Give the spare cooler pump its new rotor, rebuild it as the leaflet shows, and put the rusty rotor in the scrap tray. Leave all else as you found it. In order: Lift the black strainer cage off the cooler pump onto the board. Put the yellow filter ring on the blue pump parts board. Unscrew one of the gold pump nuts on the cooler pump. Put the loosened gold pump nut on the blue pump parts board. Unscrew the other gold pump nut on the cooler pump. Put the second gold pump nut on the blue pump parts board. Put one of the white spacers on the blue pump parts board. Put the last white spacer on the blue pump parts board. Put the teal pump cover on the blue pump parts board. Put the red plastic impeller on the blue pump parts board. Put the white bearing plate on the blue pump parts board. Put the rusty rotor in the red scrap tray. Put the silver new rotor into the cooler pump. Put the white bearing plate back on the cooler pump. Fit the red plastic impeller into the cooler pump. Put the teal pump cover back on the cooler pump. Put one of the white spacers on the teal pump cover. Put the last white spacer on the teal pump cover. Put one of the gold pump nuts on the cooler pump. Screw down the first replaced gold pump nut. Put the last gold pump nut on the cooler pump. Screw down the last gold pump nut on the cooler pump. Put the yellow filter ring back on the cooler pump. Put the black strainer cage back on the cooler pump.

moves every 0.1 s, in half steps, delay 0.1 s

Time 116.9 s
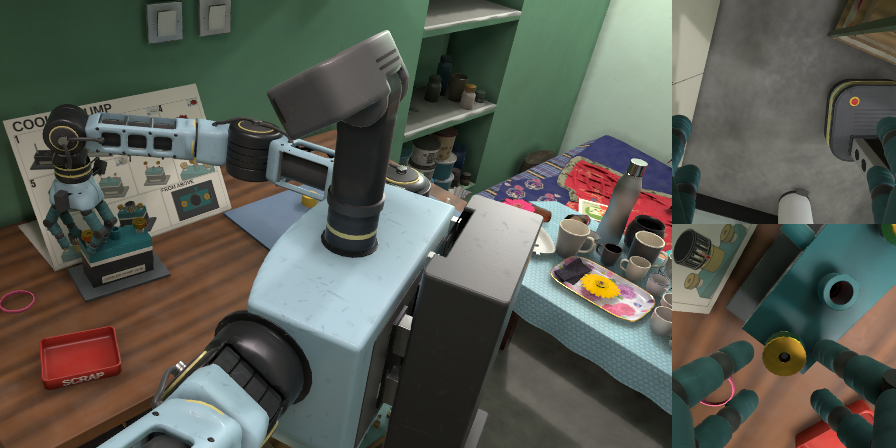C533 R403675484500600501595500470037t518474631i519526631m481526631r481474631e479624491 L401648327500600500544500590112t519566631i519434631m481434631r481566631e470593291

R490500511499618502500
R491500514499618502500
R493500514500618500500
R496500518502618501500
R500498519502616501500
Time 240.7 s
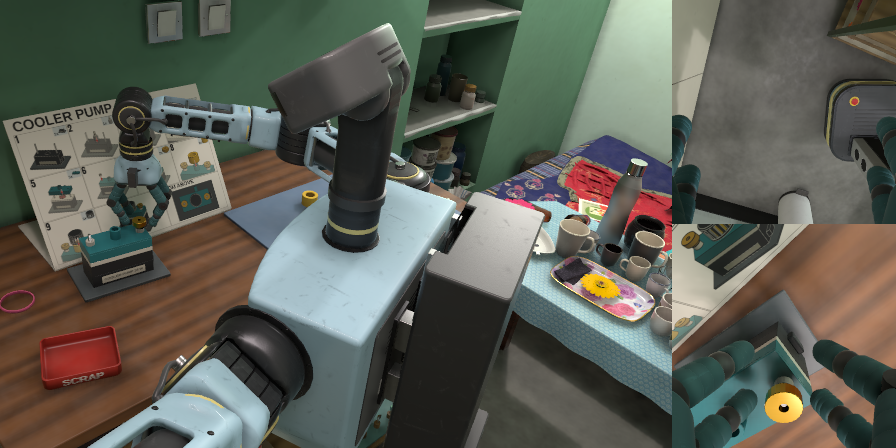C533 R423674507499600501600501497036t518474631i519526631m481526631r481473631e499626513 L401648327500600500544500590112t519566631i519434631m481434631r481566631e470592291

R521500495500612500500
R519500490500614500500
R517500489500614500500
R514500486498612499500
R512500483497612501500
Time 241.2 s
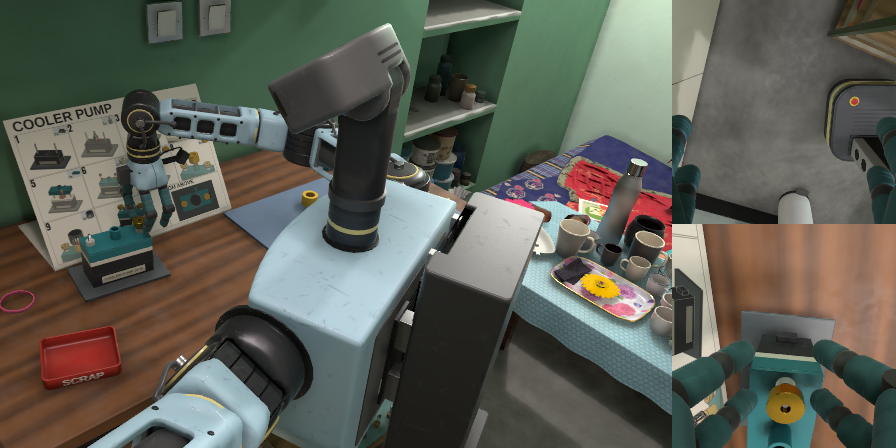C533 R427674506500600502562501421036t518474631i519526631m481526631r481473631e503628515 L401648327500600500544500590112t519566631i519434631m481434631r481566631e470592291

R509500482499612502500
R506500483500612500500
R502500482498612499500
R500500483498612499500
R495500483500612500500
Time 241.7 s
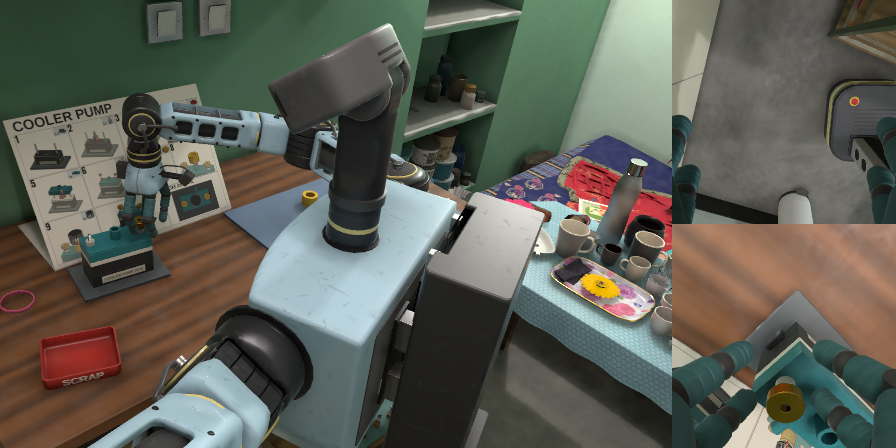C533 R429674501500600501480501402036t518474631i519526631m481526631r481473631e503629515 L401648327500600500544500590112t519566631i519434631m481434631r481566631e470592291

R493500485500612500500
R494500487499598502500
R494500492499576502500
R498500495500548500500
hold
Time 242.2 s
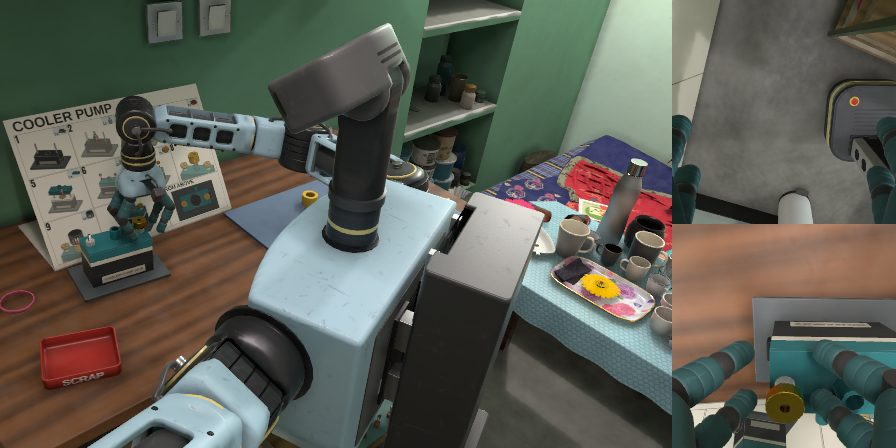C533 R427674498501600501419501441036t518474631i519526631m481526631r481473631e501631513 L401648327500600500544500590112t519566631i519434631m481434631r481566631e470592291

hold
hold
hold
Rt500505500i500495500m500496500r500506500
hold
Rt500505500i500495500m500496500
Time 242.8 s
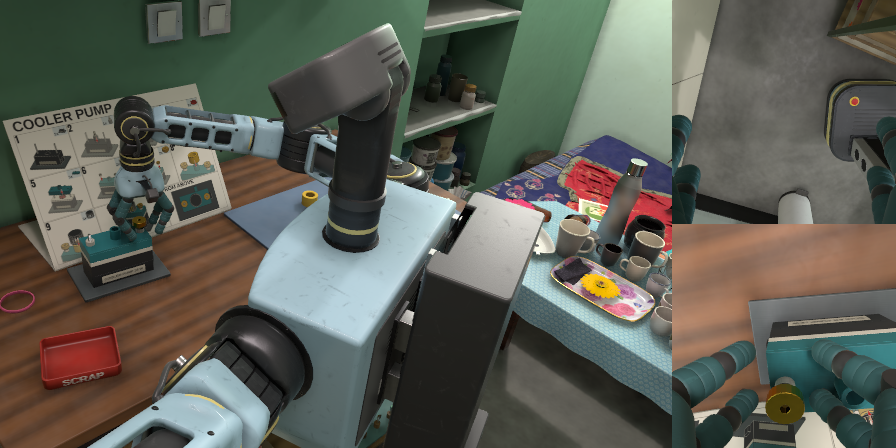C533 R426675498501600501416501446032t518476631i519524631m481524631r481476631e500631513 L401648327500600500544500590112t519566631i519434631m481434631r481566631e470592291

Rt500505500i500495500m500496500r500506500
Rt500505500i500495500m500496500r500505500
Rt500505500i500495500m500496500r500506500
Rt500505500i500495500m500501500r500501500
Rt500505500i500495500m500501500r500500499
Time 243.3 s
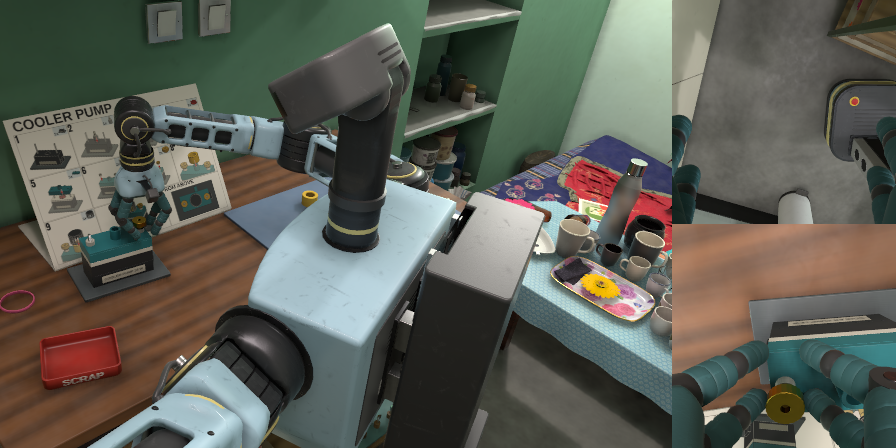C533 R426675498501600501416501446019t518483631i519518631m481521631r481481632e500631513 L401648327500600500544500590112t519566631i519434631m481434631r481566631e470592291

Rt500505500i500495500r500500499
Rt500505500i500495500
Rt500505500i500495500
Rt500505500i500495500
Rt500505500i500495500
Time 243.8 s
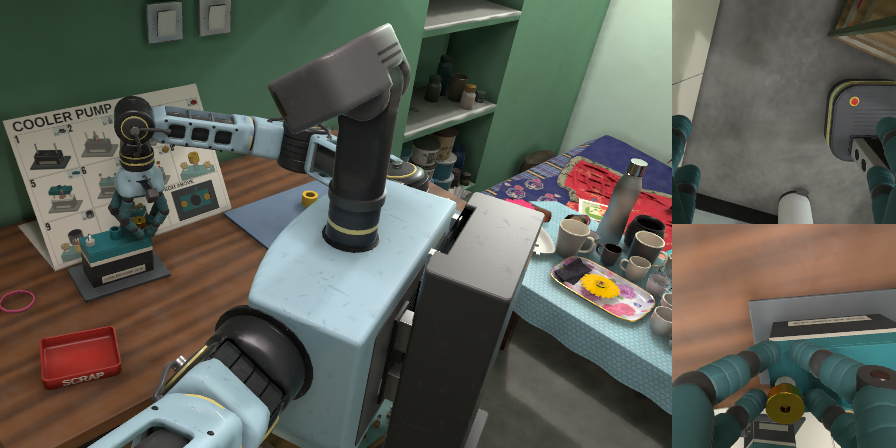C533 R426675498501600501416501446003t518491631i519510631m481522631r481480631e500631513 L401648327500600500544500590112t519566631i519434631m481434631r481566631e470592291

Ri500495500
Rt500502499i500497498m500496499r500505499
Rt500505497i500492496m500490497r500510497
Rt500509495i500486492m500484495r500516494
Rt500509495i500485492m500484494r500517494
Rr500516494
Ri500486493
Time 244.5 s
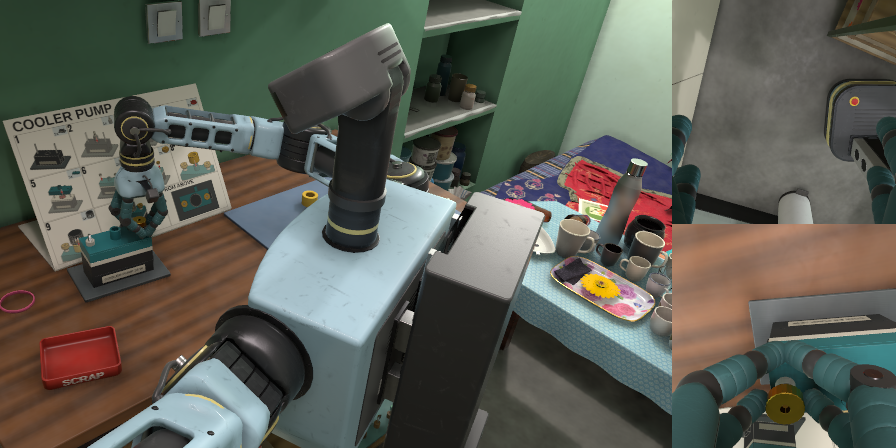C533 R426675498501600501416501446000t518495630i519506630m481519631r481482631e500631513 L401648327500600500544500590112t519566631i519434631m481434631r481566631e470592291

hold
hold
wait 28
R502498501499496502500
R504498501499488502500
R506498502500474500500
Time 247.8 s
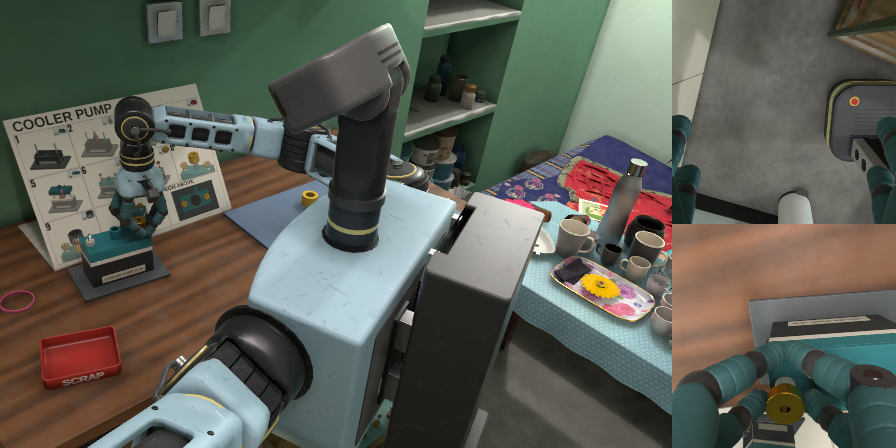C533 R426675498501600501417501445000t518495630i519506630m481519630r481482631e500631513 L401648327500600500544500590112t519566631i519434631m481434631r481566631e470592291

R507498505500460500500
R509498505500448500500
R508498507500442500500
R508498507500442500500
R507498509500442500500
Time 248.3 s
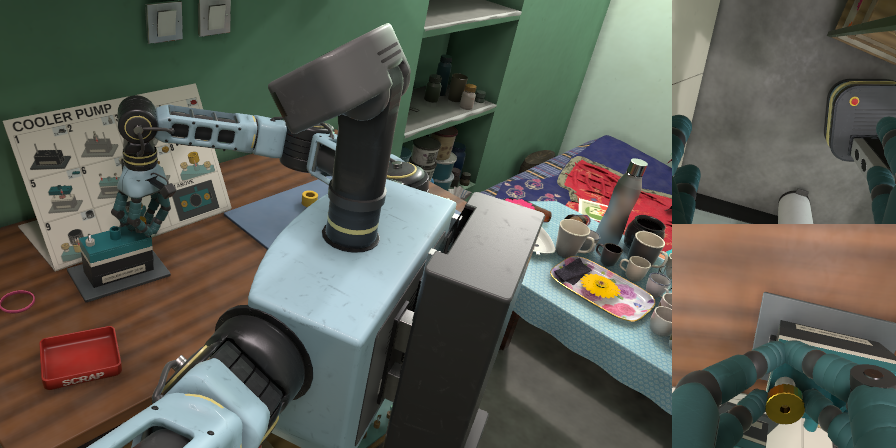C533 R428675499501600501440501420000t518495630i519506630m481519630r481483631e502631514 L401648327500600500544500590112t519566631i519434631m481434631r481566631e470592291

R507498509500442500500
R507498509500440500500
R505498510500440500500
R505498510500442500500
R503498510500442500500
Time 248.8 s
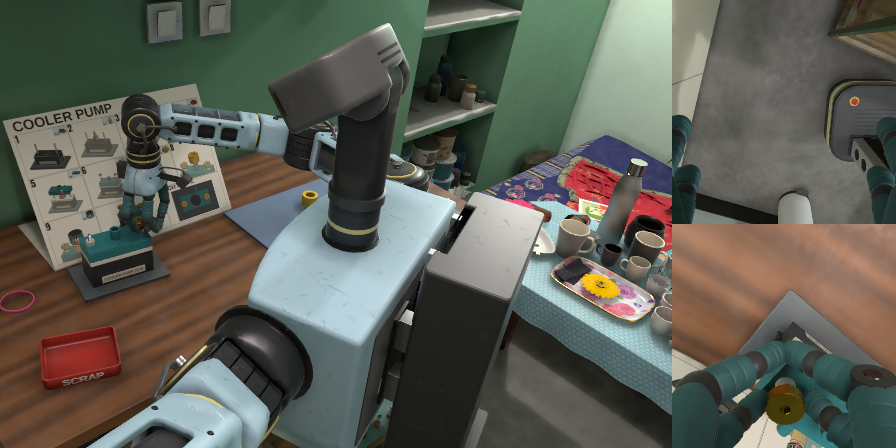C533 R429675501501600501482501402000t518495630i519506630m481518630r481483631e503630515 L401648327500600500544500590112t519566631i519434631m481434631r481566631e470592291

R503498510500442500500
R502498511500440500500
R500498511500440500500
R500498511500442500500
R499498510499442502500
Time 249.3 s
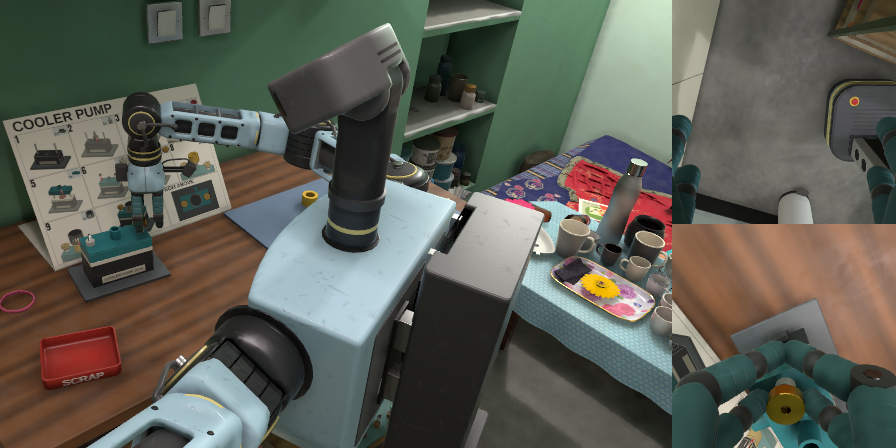C533 R428675504501600501528500404000t518495630i519506630m481519630r481483631e503629515 L401648327500600500544500590112t519566631i519434631m481434631r481566631e470592291

R499498510499442502500
R499498510502440501500
R497498509502442501500
R495498507500442500500
R495498507500442500500
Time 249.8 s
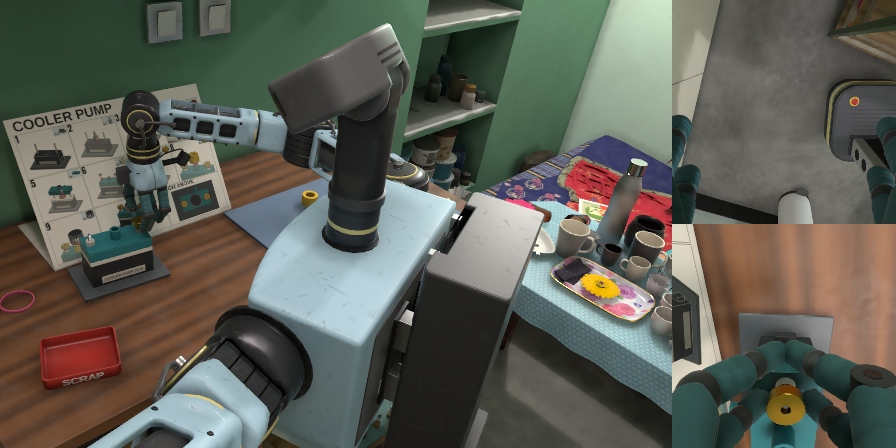C533 R427674506500600501567501426000t518495630i519506630m481519630r481483631e503628515 L401648327500600500544500590112t519566631i519434631m481434631r481566631e470592291

R495498507499440502500
R495498507499440502500
R494498504500442500500
R494498504500442500500
R492500504500442500500
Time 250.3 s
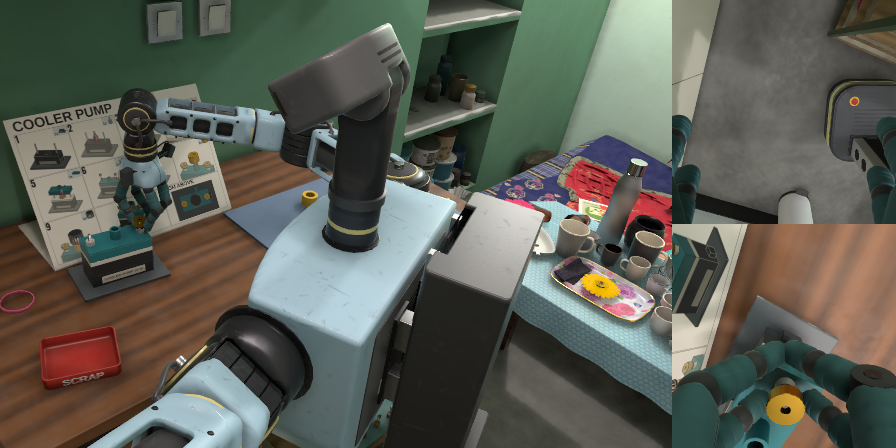C533 R425674507500600500593500463000t518495630i519506630m481519630r481483631e501628514 L401648327500600500544500590112t519566631i519434631m481434631r481566631e470592291

R493500502500440500500
R493500502500442500500
R493498502499442502500
R494498500499442502500
R494498500502440501500
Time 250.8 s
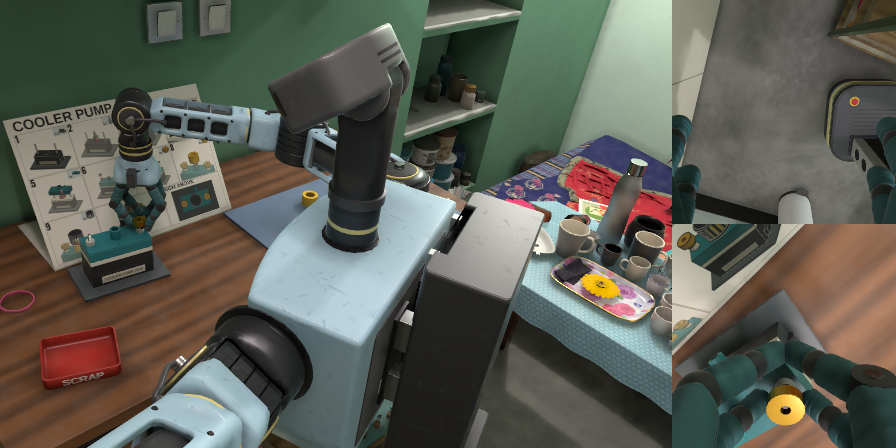C533 R423675507500600500600500504000t518495630i519506630m481519630r481483631e499627513 L401648327500600500544500590112t519566631i519434631m481434631r481566631e470592291

R492498497502440501500
R492498497500442500500
R494498498500442500500
R495498496500442500500
R495498496499442502500
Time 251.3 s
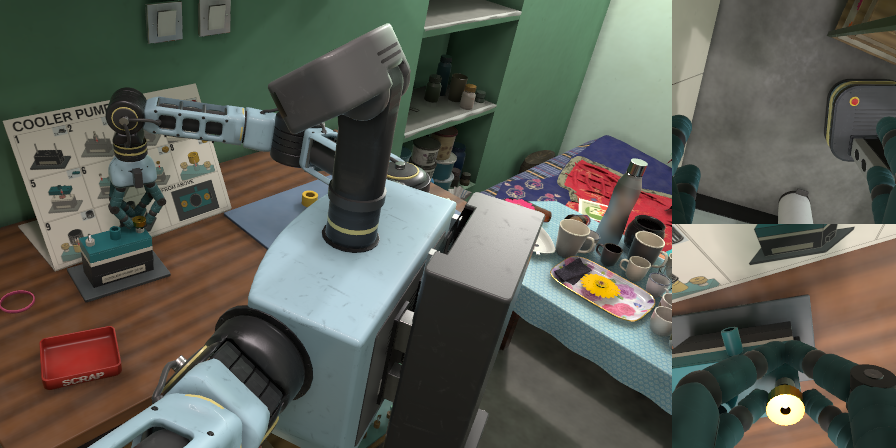C533 R420674506500600500586500552000t518495630i519506630m481518630r481483631e497626511 L401648327500600500544500590112t519566631i519434631m481434631r481566631e470592291

R497498497499446502500
R497498497500454500500
R499498497500466500500
R500496500m500486495
R502494501
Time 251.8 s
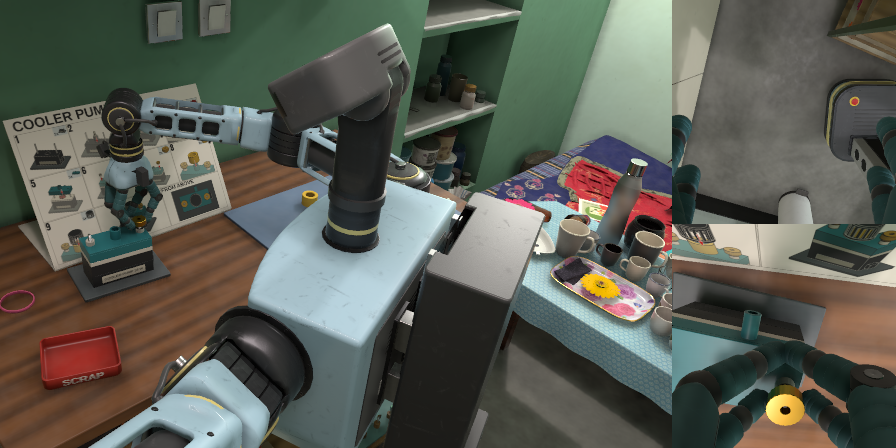C533 R419674505500600500562500579000t518495630i519506630m481518630r481483631e496626510 L401648327500600500544500590112t519566631i519434631m481434631r481566631e470592291

hold
hold
hold
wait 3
Rt500502498i500493496m500490497r500510496
Rt500490501i500507500m500499500r500500499
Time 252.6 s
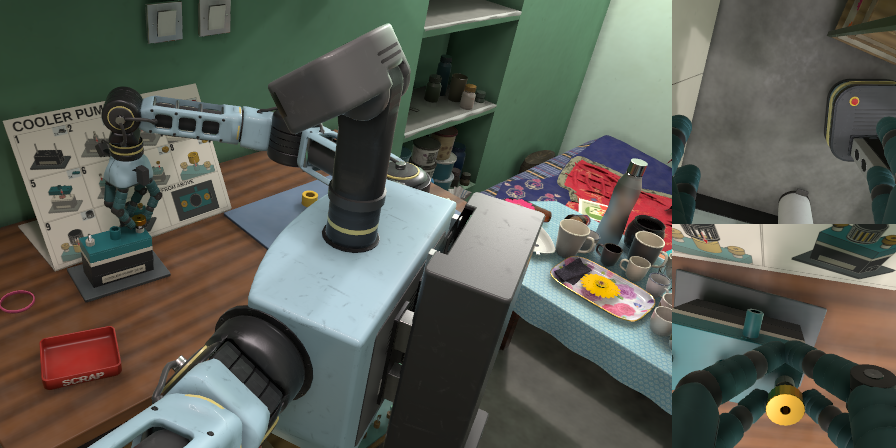C533 R419674505500600500561500579000t518495630i519506630m481518630r481483631e496626510 L401648327500600500544500590112t519566631i519434631m481434631r481566631e470592291

Rt500481501i500518501m500506501r500492500
Rt500481501i500520501m500508501r500491500
Ri500515501m500508500r500492500
Rm500504500r500496500
hold
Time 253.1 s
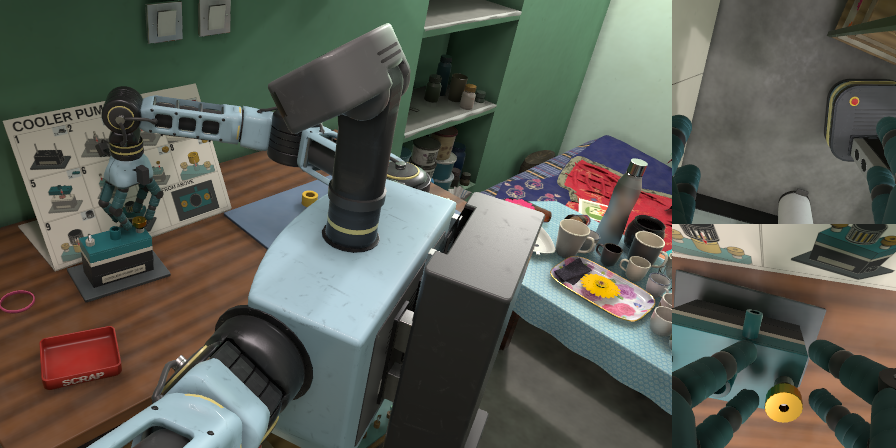C533 R419674505500600500561500579034t518475631i519524631m481526631r481474631e496626510 L401648327500600500544500590112t519566631i519434631m481434631r481566631e470592291

R504500501500502500500
R505500504500516500500
R508500507500538500500
R512500508500568500500
R516500510499592502500
R518500509499606502500
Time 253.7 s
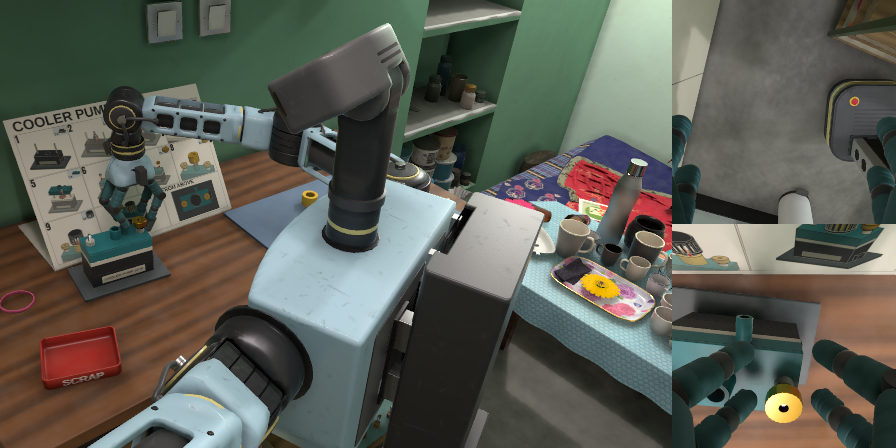C533 R420674506500600500576500565036t518474631i519526631m481526631r481474631e496626511 L401648327500600500544500590112t519566631i519434631m481434631r481566631e470592291

R520500505500610500500
R520500503500612500500
R522500499500612500500
R520500497500612500500
R521500495500612500500e512500508
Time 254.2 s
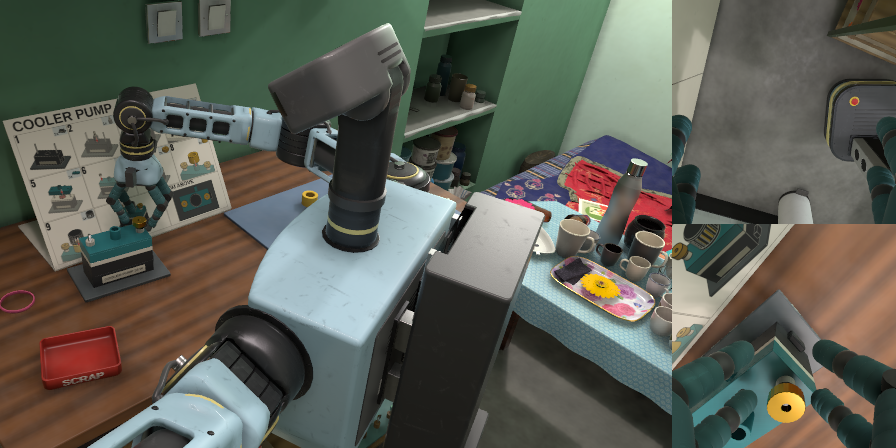C533 R424674507499600501599501487036t518474631i519526631m481526631r481474631e500627513 L401648327500600500544500590112t519566631i519434631m481434631r481566631e470592291

R518500491498612499500e511498506
R517500489498612499500
R515500486500612500500
R512502483500612500500
R509500482500612500500
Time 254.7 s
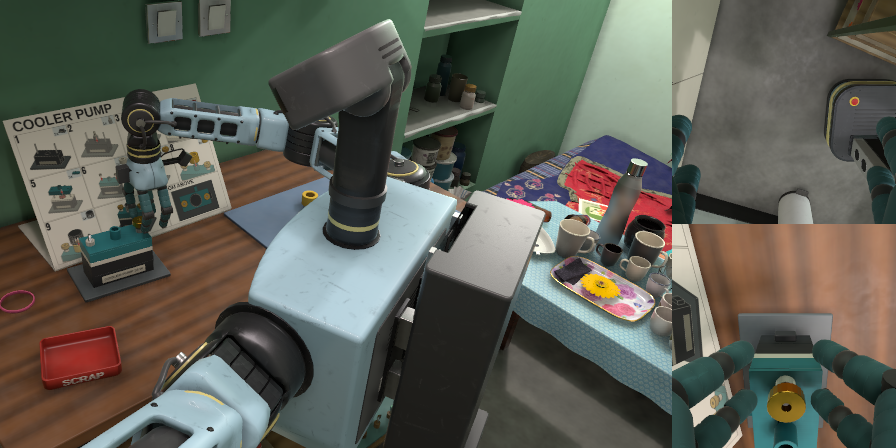C533 R428674505500600501554501416036t518474631i519526631m481526631r481474631e503628515 L401648327500600500544500590112t519566631i519434631m481434631r481566631e469591291

R504500482497612501500
R502500482499612502500
R500500483500614500500
R497500484500614500500
R493500485498610499500
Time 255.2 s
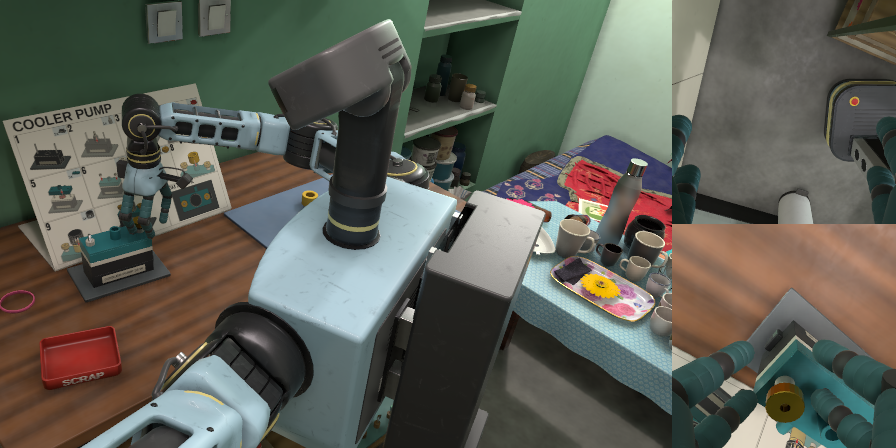C533 R428674501500600501470501405036t518474631i519526631m481526631r481474631e503629515 L401648327500600500544500590112t519566631i519434631m481434631r481566631e469591291

R494500487499594502500
R494500492499574502500
R498498495499546502500
R498498499
R500498500500506500500
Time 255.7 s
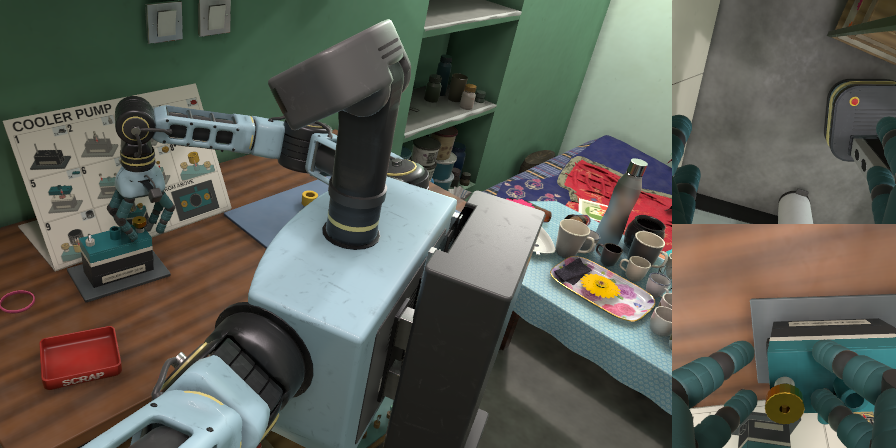C533 R427675498501600501419501442036t518474631i519526631m481526631r481474631e501631513 L401648327500600500544500590112t519566631i519434631m481434631r481566631e469591291

R502500501
hold
Rt500505500i500495500m500496500r500504500
Rm500495500
Rt500505500i500495500r500504500
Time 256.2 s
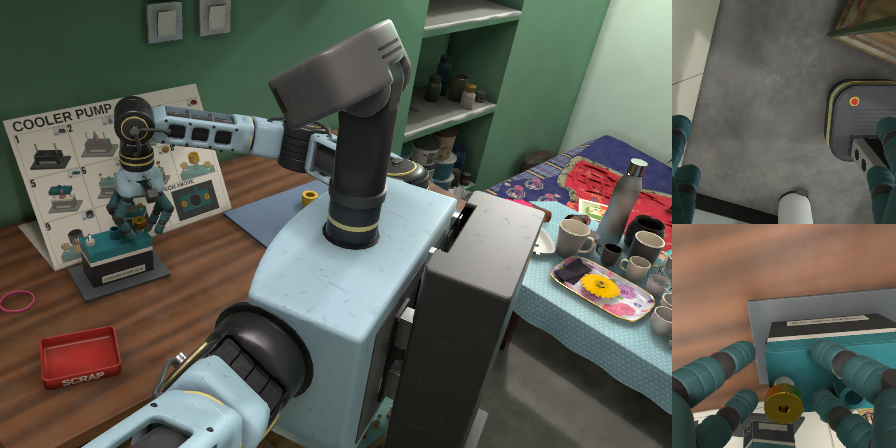C533 R426675498501600501416501446032t518476631i519524631m481525631r481475631e500631513 L401648327500600500544500590112t519566631i519434631m481434631r481566631e470591291

Rt500505500i500495500m500495500r500504500
Rt500505500i500495500m500495500r500504500
Rt500505500i500495500r500504500
Rt500505500i500495500m500495500r500504500
Rt500505500i500495500m500501500r500499500
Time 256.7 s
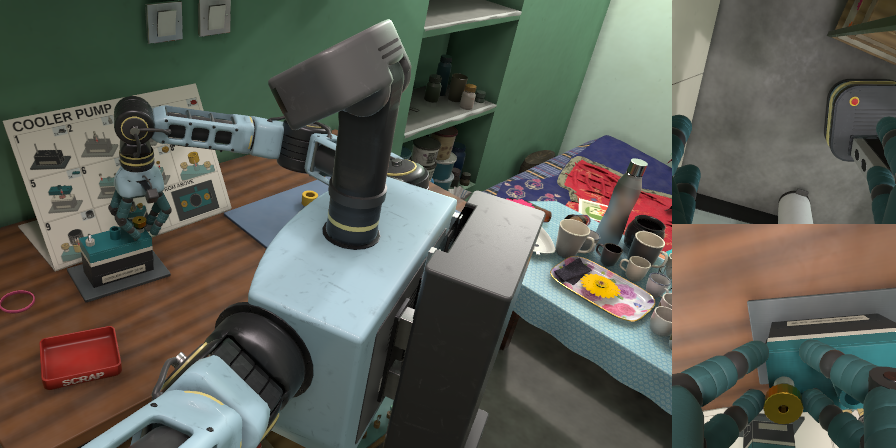C533 R426675498501600501416501446017t518484631i519517631m481519631r481479631e500631513 L401648327500600500544500590112t519566631i519434631m481434631r481566631e470591291

Rt500505500i500495500m500501500r500499500
Rt500505500i500495500
Rt500505500i500495500
Rt500505500i500495500
Rt500505500i500495500
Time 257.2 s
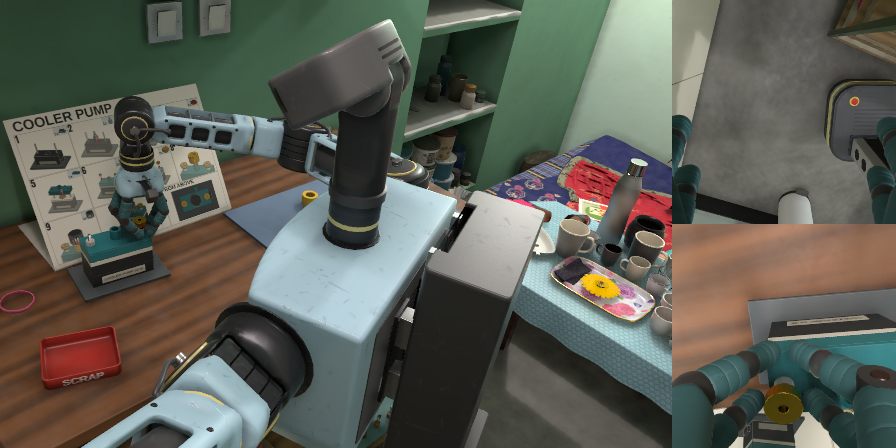C533 R426675498501600501416501446003t518491631i519510631m481520631r481479631e500631513 L401648327500600500544500590112t519566631i519434631m481434631r481566631e469591291

Rt500504500i500495500
Rt500502499i500496499m500494499r500505499
Rt500502500i500496500m500496500r500504500
Rm500497500r500505500
Rt500505498i500493497m500494498r500505498
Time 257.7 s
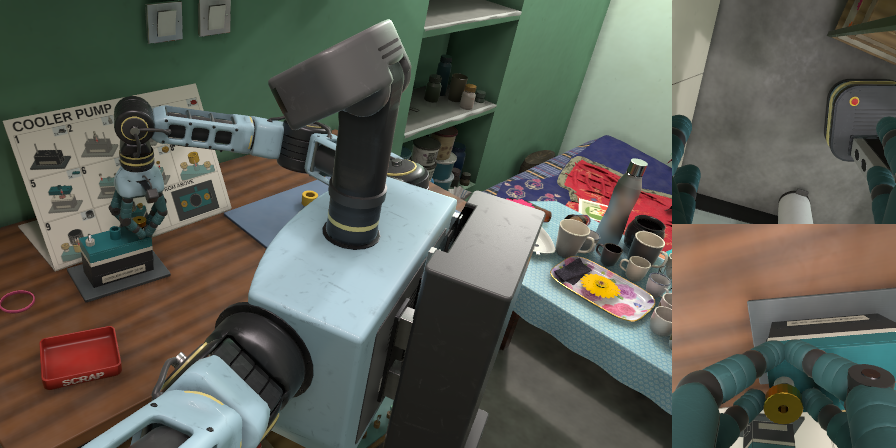C533 R426675498501600501416501446000t518494632i519507632m481519632r481480631e500631513 L401648327500600500544500590112t519566631i519434631m481434631r481566631e470591291

Rt500509496i500487494m500488496r500511496
R504500501500490500500t500512494i500482490m500483493r500516494
R506498502500480500500m500483493r500516494
R507498505500464500500
R508498507500452500500
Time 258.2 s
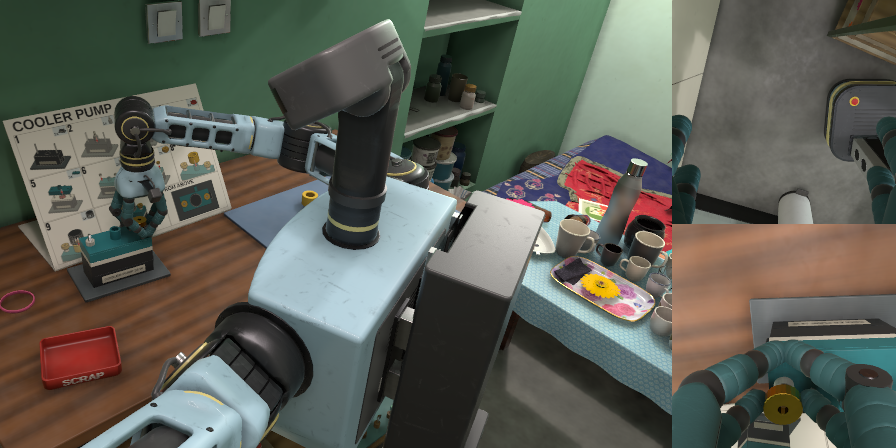C533 R427675498501600501420501440000t518495631i519506632m481517631r481481631e501631513 L401648327500600500544500590112t519566631i519434631m481434631r481566631e469591291

R510498508500444500500
R510498508500442500500
R509498510500442500500
R509500512500442500500
R507500511500442500500
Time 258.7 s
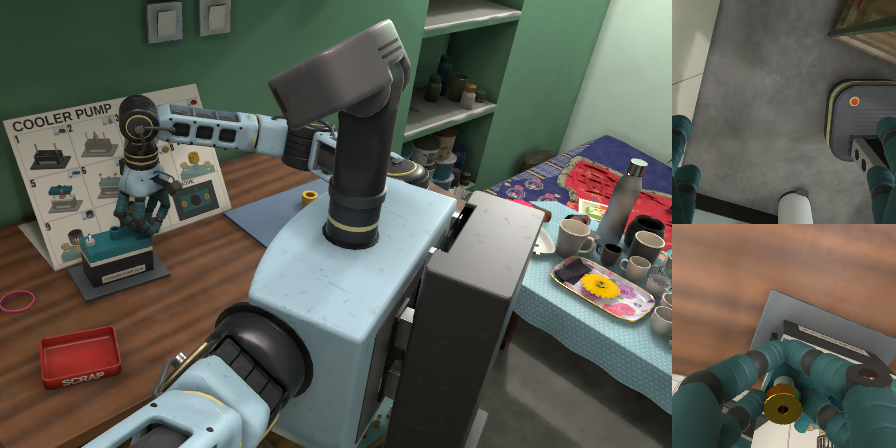C533 R428674500500600501453501412000t518495631i519506632m481517631r481481631e502630514 L401648327500600500544500590112t519566631i519434631m481434631r481566631e470591291

R507500511500442500500
R507498511500442500500
R505498510500442500500
R504498512500442500500
R502498511500442500500
